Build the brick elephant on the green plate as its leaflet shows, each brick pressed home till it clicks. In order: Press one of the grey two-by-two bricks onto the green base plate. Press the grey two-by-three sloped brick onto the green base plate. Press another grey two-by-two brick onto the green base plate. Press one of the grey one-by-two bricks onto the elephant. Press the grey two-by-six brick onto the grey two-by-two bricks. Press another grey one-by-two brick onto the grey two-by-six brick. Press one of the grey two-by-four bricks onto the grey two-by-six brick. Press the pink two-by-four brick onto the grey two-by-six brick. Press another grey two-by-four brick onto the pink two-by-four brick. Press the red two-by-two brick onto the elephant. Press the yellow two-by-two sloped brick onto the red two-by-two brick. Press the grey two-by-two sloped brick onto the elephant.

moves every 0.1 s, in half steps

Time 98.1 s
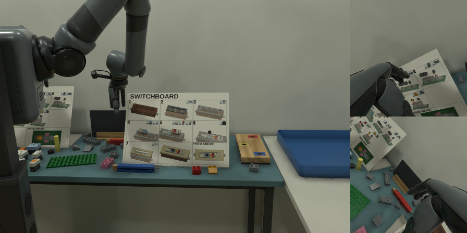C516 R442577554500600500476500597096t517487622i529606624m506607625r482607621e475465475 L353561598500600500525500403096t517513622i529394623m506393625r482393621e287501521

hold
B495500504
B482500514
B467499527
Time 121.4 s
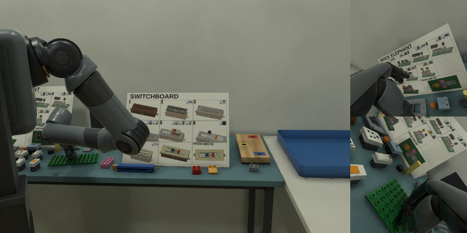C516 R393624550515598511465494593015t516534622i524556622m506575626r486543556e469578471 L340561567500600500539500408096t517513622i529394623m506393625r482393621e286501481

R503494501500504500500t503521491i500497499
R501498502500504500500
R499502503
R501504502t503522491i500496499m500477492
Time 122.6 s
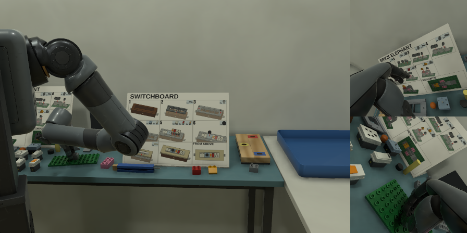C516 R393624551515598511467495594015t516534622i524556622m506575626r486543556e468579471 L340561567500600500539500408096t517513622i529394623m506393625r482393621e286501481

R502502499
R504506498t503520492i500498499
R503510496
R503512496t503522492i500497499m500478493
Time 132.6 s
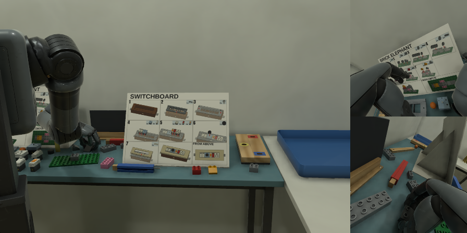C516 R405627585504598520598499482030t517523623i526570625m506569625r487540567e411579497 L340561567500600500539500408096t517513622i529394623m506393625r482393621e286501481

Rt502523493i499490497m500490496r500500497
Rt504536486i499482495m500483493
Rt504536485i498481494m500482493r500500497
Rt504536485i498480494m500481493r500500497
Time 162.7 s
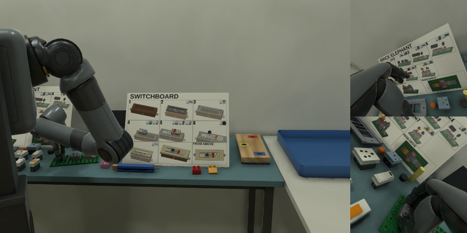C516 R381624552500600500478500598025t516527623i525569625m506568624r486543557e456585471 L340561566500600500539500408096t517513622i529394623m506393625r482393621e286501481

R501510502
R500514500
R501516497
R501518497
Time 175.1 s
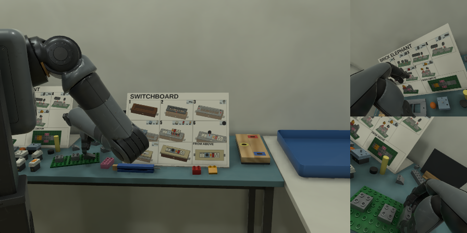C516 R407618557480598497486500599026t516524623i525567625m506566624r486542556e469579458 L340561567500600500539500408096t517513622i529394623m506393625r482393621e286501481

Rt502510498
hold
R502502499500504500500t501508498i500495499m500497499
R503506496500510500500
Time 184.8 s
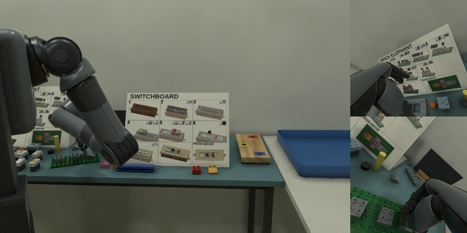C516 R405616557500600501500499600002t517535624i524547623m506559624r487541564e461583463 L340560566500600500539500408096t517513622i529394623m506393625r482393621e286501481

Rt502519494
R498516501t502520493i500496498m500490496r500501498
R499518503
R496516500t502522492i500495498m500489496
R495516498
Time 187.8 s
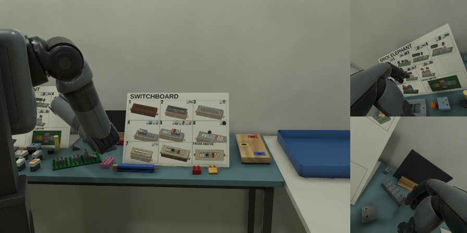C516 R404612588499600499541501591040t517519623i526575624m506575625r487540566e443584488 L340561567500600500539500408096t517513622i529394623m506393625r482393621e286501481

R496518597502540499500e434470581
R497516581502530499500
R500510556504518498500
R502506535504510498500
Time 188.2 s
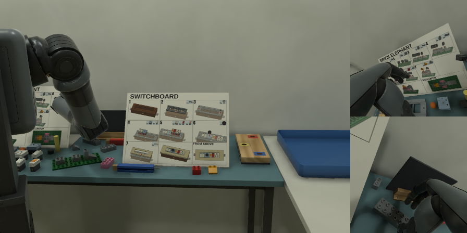C516 R404615603500600499558501581041t517518623i526575624m506576625r487540566e431577502 L340561567500600500539500408096t517513622i529394623m506393625r482393621e286501481

R501502515502504499500
R500500504
hold
hold
R495512503
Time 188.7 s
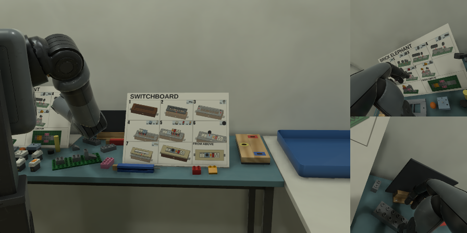C516 R404616605500600500559500581041t517518623i526575624m506576625r487540566e430576504 L340561567500600500539500408096t517513622i529394623m506393625r482393621e286501481

R489526505
R488542506
R489550505
R492542502
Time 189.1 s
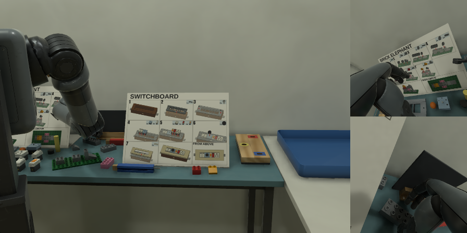C516 R402623606500600499559500581041t517518623i526575624m506576625r487540566e427576505 L340561567500600500539500408096t517513622i529394623m506393625r482393621e286501481

R497526499
R502512499
hold
R500500500500502500500
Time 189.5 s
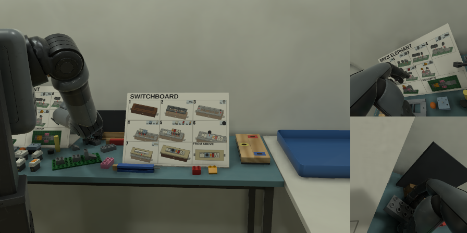C516 R401628606500600500559500581041t517518623i526575624m506576625r487540566e427576505 L340561567500600500539500408096t517513622i529394623m506393625r482393621e286501481

hold
hold
Rt500504500i500498500m500497500
Rt500509500i499493500m500492500
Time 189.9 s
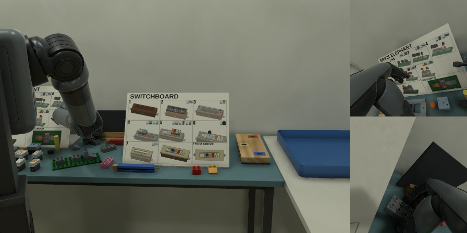C516 R401628606500600500560500580040t517519623i526575624m506575625r487540566e426576505 L340561567500600500539500408096t517513622i529394623m506393625r482393621e286501481

Rt500513500i499489500m500488500
Rt500511500i499489500m500488500
Rt501506499i500499500m500498499
Rt502523492i499493497m500492495r500500498
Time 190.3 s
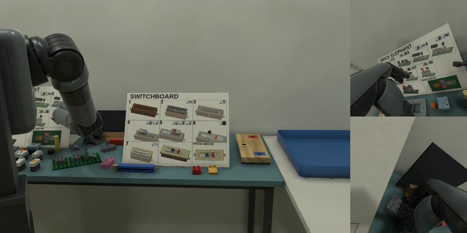C516 R401627606500600500560500580028t517524624i525569625m506568625r487540566e426576505 L340561566500600500539500408096t517513622i529394623m506393625r482393621e286501481

Rt504537484i499485494m500485492r500500497
Rt505539482i499481493m500481491
Rt505539482i498478493m500478491r500500497
Rr500500497
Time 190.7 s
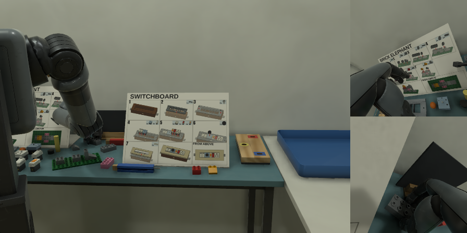C516 R401628606500600500560500580025t516528623i526569624m506569625r487540563e426576505 L340561567500600500539500408096t517513622i529394623m506393625r482393621e286501481

hold
R500498500r500500497
R500496500
R500484500500498500500
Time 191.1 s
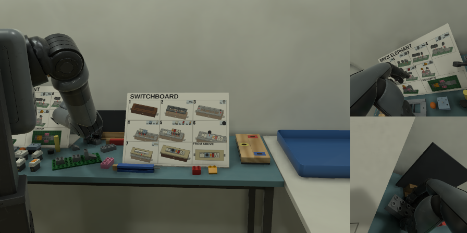C516 R401627606500600499560500580025t516528623i526569624m506569625r487540559e426576505 L340561567500600500539500408096t517513622i529394623m506393625r482393621e286501481

R499468494500496500500r500501498
R494450471500486500500
R489438447500476500500
R485442427500466500500r500501499e552528448
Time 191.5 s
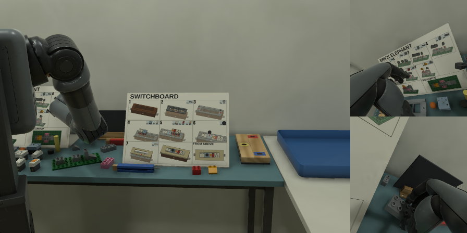C516 R400616598500600500548500588025t516528623i526569624m506569625r487541558e431579500 L340561567500600500539500408096t517513622i529394623m506393625r482393621e286501481

R482450413498458501500e558526443
R481464406498454501500
R478476405498452501500
R478488405498452501500
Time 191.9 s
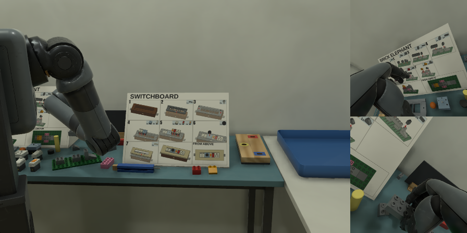C516 R395608578500600501516499599025t516528623i526569624m506569625r487542557e444584486 L340561567500600500539500408096t517513622i529394623m506393625r482393621e286501481

R479500403498452501500
R479514403498454501500
R479524407498460501500e552496439
R483534423498468501500
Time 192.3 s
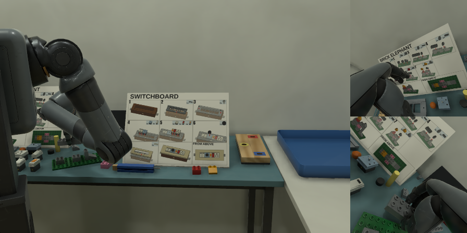C516 R392611560500600501487499599025t516528623i526569624m506569625r487542557e455585472 L340561566500600500539500408096t517513622i529394623m506393625r482393621e286501481

R487540444498478501500
R493536470498486501500
R499526489
R499514498t507538482m500478490r500501499
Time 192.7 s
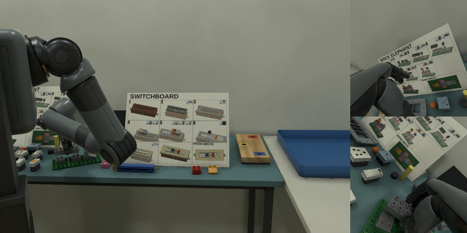C516 R390618552500600500475500597025t516528623i526569624m506569625r487542557e459584466 L340561567500600500539500408096t517513622i529394623m506393625r482393621e286501481

hold
R499500498
hold
hold
hold
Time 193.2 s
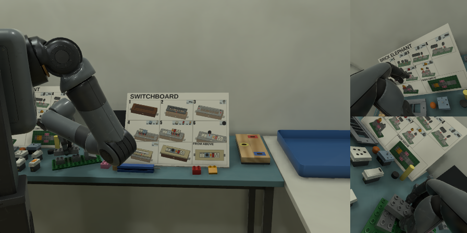C516 R390619552500600500475500597025t517527623i526569625m506569625r486543556e459584466 L340561567500600500539500408096t517513622i529394623m506393625r482393621e286501481

R500492500
R502484499500498500500
R505480488500490500500
R510486477500484500500
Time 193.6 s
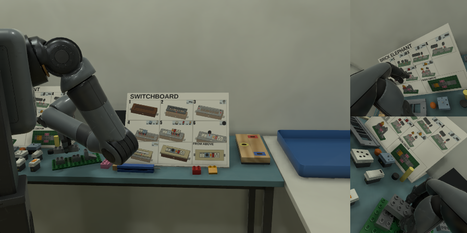C516 R390616551500600500472500596025t517527623i526569625m506569625r486543556e461583466 L340561567500600500539500408096t517513622i529394623m506393625r482393621e286501481

R512500476500482500500
R511514481500484500500
R503518489500490500500
R500514496
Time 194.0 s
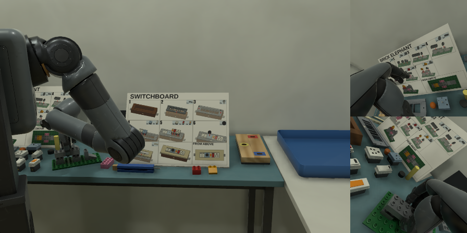C516 R392618547500600500461500592025t517527623i526569625m506569625r486543556e466581463 L340561567500600500539500408096t517513622i529394623m506393625r482393621e286501481

R500508500
hold
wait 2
R500500500
R500502500
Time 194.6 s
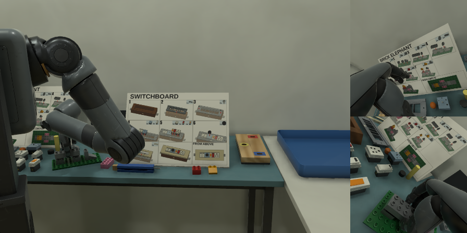C516 R392619547500600500461500592025t517527623i526569625m506569625r486543556e466581462 L340561567500600500539500408096t517513622i529394623m506393625r482393621e286501481

R500504500
R501506502
R500506504
R500504504
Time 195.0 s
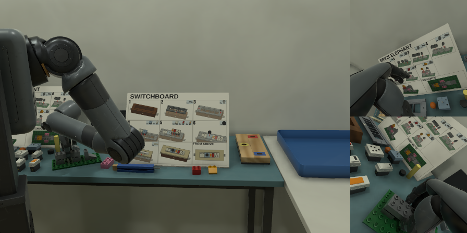C516 R392620547500600500461500592025t517527623i526569625m506569624r486543556e466581462 L340561567500600500539500408096t517513622i529394623m506393625r482393621e286501481

hold
R497502499
R498502496
R499504494
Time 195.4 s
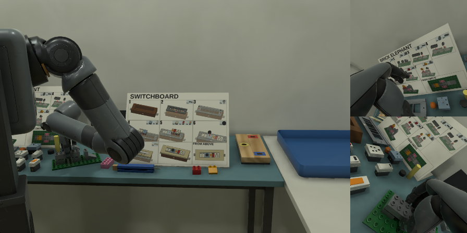C516 R392620547500600500462500592025t517527623i526569624m506569624r486543556e465581462 L340561567500600500539500408096t517513622i529394623m506393625r482393621e286501481

R502504495
R505504497
R504504500
R503506501
R501508502
R500512500
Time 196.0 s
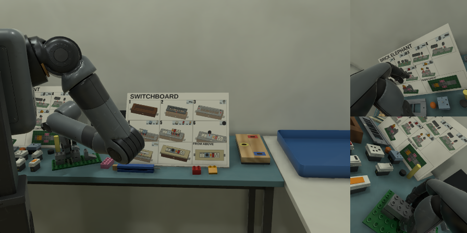C516 R392620547500600500461500592025t517527623i526569624m506568624r486543556e466581462 L340561566500600500539500408096t517513622i529394623m506393625r482393621e286501481

R502516499
R501520497
R503522496t504539483
R503526496
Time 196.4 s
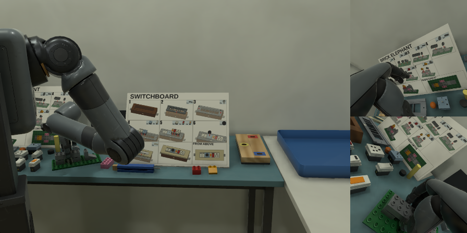C516 R392621547499600501461499592025t517527623i525569624m506568624r486543556e466581461 L340561566500600500539500408096t517513622i529394623m506393625r482393621e286501481

R503528496
R504528495
R504530495
R503534494
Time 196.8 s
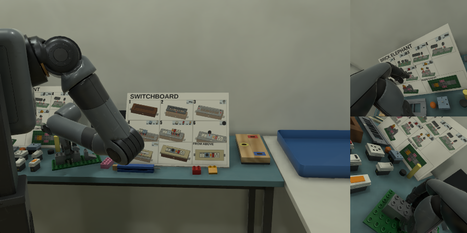C516 R392621547499600502462498592025t517527623i525569624m506568624r486543556e466581461 L340560566500600500539500408096t517513622i529394623m506393625r482393621e286501481

R504536494
Rt505539482i498479493m500480492
hold
hold
R504518494t502521494i499489498m500489497
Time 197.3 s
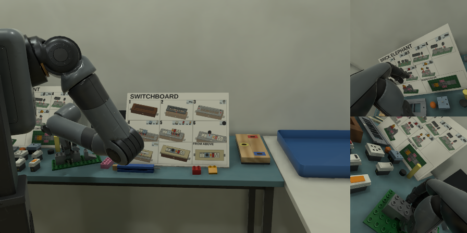C516 R392621547499600502462498592025t516527623i526569624m506569624r486543556e465581461 L340561566500600500539500408096t517513622i529394623m506393625r482393621e286501481

R504502494t500501500i500500501m500499500
R504500495t500499500i500501500m500500499
Rt500499500m500501500
R502500499t500499500i500502500m500501500
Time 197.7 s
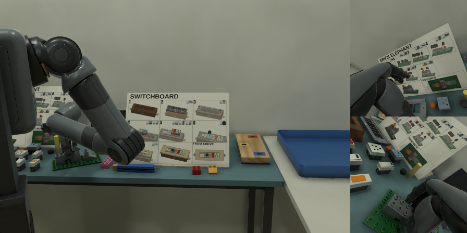C516 R393621546500600500462500592030t516524623i526571625m506571624r486543556e466581461 L340561567500600500539500408096t517513622i529394623m506393625r482393621e286501481

R500496500t500498500i500502500m500502500
R500482500t500491500i501508500m500508500r500498504
R500466500t500492500i501506500m500508500r500497506
R503458492500504500500t500495500i500503500m500504500r500498507
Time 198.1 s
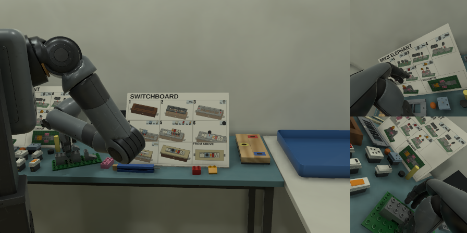C516 R393616546500600500462500592044t516517623i526577625m506578624r487540561e466581461 L340561567500600500539500408096t517513622i529394623m506393625r482393621e286501481

R504460487503506501500m500499500r500499506
R504480503504508500500r500500504
R504500529504508500500m500499500r500500503
R502508569507514501500
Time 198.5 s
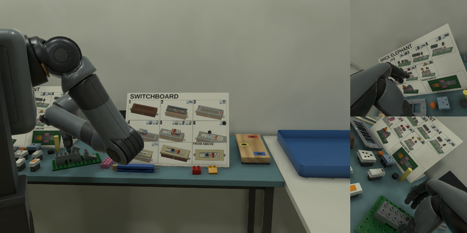C516 R394613549500600503468497595044t516517623i526577625m506576624r487540566e465581462 L340561566500600500539500408096t517513622i529394623m506393625r482393621e286501481

R499512598509520500500e463514555
R497512612512526498500e452512565
R497510616515528499500e445510564
R497508616515528499500e439508565
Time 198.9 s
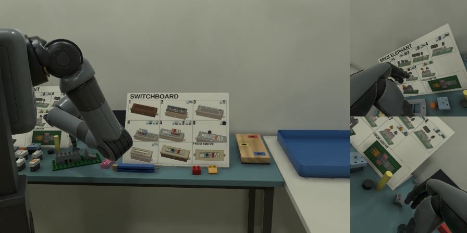C516 R393615574502599512487489598044t516517623i526577625m506576624r487540567e455584475 L340561567500600500539500408096t517513622i529394623m506393625r482393621e286501481

R497508616516530496500e436502569
R495508617516528496500e436492573
R492508615514524497500e436484573
R492514598512520496500e444480565
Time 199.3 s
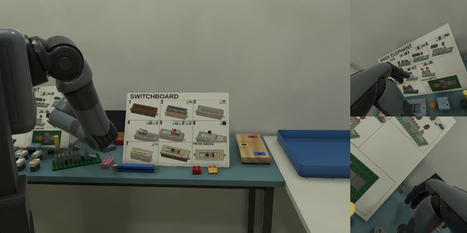C516 R393617597506598519504481598044t516517623i526577625m506576624r487540567e441583491 L340561567500600500539500408096t517513622i529394623m506393625r482393621e286501481

R495520577509514495500
R496522545506508499500
R498522519504504500500
R500514504
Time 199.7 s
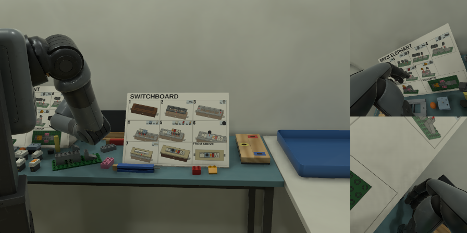C516 R392622608510597522511477597044t516517623i526577625m506576624r487540567e434580498 L340561567500600500539500408096t517513622i529394623m506393625r482393621e286501481

R501504502
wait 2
Rt501500500
Rt516508501i501510500m500505501r500500501
Rt541526494i503531496m500521503r500499515
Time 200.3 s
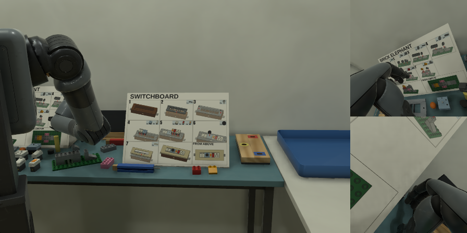C516 R392622608510597523511476596044t521518624i526579625m506578625r487540567e434580498 L340561567500600500539500408096t517513622i529394623m506393625r482393621e286501481

Rt551547479i506554482m500547498r499526547
Rt536562462i505548476m500559485r494576546
Rt500563456i503528482m500547480r492597516
Rt481543470i501511490m500540479r493573486
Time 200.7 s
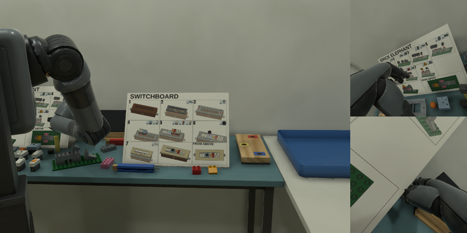C516 R392623607510597522511477597032t576572596i532632607m506610628r484588621e434580497 L340561566500600500539500408096t517513622i529394623m506393625r482393621e286501481

Rt485519488i501507493m500536479r497531482
Rt494502501i500501499m500522488r498520486
R503488523t498492510i499489510m500484500r500496501
Rt491485515i498481515m500435482r505443499
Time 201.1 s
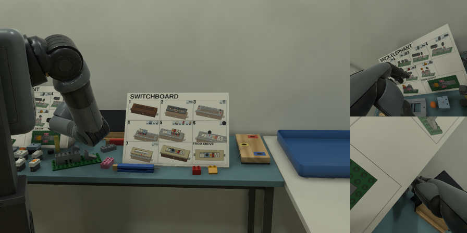C516 R391623606510597522513477596010t558599579i533637603m506614626r481618616e434580497 L340560566500600500539500408096t517513622i529394623m506393625r482393621e286501481

Rt482480515i498479515m500424445r507418464
Rt480483510i498485509m500448443r505434440
Rt488490505
Rt494495502i499492504
